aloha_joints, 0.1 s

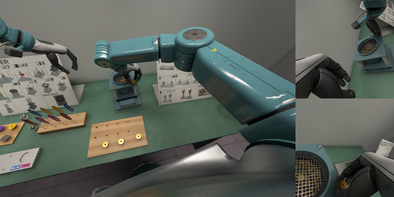R joints 101 4 -100 72 68 -107 133, 569 -81 157, 1 0 -100, 38 -92 0, 17, tips 16 30 124, 21 61 125, 4 63 125. L joints 83 29 -44 68 76 -85 -24, 634 189 253, 0 0 -100, -59 80 0, 19, tips 15 -30 125, 21 -64 126, 4 -64 125. Torso joints 267. Base. Head -19 53. Camera 155 -24 533, 57 -20 -80, -33 -95 0
[1.453, 0.508, -0.766, 1.194, 1.328, -1.475, -0.426, 0.20, 0.015, -0.030, 0.125, 0.021, -0.064, 0.126, 0.004, -0.064, 0.125, 1.768, 0.070, -1.745, 1.253, 1.188, -1.872, 2.316, 0.18, 0.016, 0.030, 0.124, 0.021, 0.061, 0.125, 0.004, 0.063, 0.125, 0.267, 0.000, 0.000, 0.000, -0.331, 0.921]

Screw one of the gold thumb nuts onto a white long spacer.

[1.453, 0.508, -0.766, 1.194, 1.328, -1.475, -0.426, 0.20, 0.015, -0.030, 0.125, 0.021, -0.065, 0.126, 0.004, -0.064, 0.125, 1.765, 0.073, -1.745, 1.258, 1.191, -1.870, 2.312, 0.18, 0.016, 0.029, 0.124, 0.021, 0.062, 0.125, 0.004, 0.064, 0.125, 0.267, 0.000, 0.000, 0.000, -0.329, 0.921]
